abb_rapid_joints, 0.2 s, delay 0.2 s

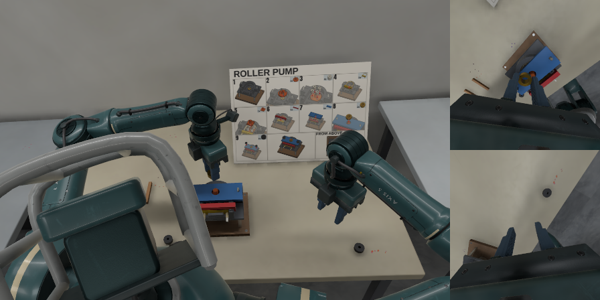R joints 97 61 -80 116 -80 102 -87, 395 -258 127, 1 1 -100, -61 -80 -1, 42. L joints 103 22 -82 96 103 -101 32, 425 44 165, 1 0 -100, -70 -72 -1, 25. Torso joints 267. Base. Camera -113 -195 814, 67 25 -70, 27 -96 -7
T_ROB_R: MoveAbsJ [96.5,61.2,-79.8,115.9,-80.0,102.1,-86.6], vmax, fine, tool0;
T_ROB_R: g_MoveTo 41.5;
T_ROB_L: MoveAbsJ [103.0,21.8,-82.3,96.3,103.2,-100.9,32.5], vmax, fine, tool0;
T_ROB_L: g_MoveTo 25.1;
Set_torso [267.2];
Set_base [0.0,0.0,0.0];

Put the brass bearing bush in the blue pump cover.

T_ROB_R: MoveAbsJ [89.0,74.9,-80.9,116.5,-86.8,96.8,-116.8], vmax, fine, tool0;
T_ROB_L: MoveAbsJ [101.1,21.5,-82.7,100.8,102.5,-98.9,36.9], vmax, fine, tool0;
T_ROB_L: g_MoveTo 0.4;
Set_base [0.0,-0.1,0.0];
